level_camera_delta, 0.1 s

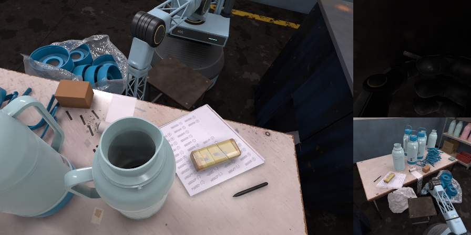R -92 1213 583, 15 99 7, -52 1 86, 0, tips 0 1 176, 30 15 133, 0 14 132, -30 15 132. Camera 1237, 10 85 51, 99 -12 0

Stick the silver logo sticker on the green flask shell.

R497501499500501500500t500499500i500499500m500500500r500500500
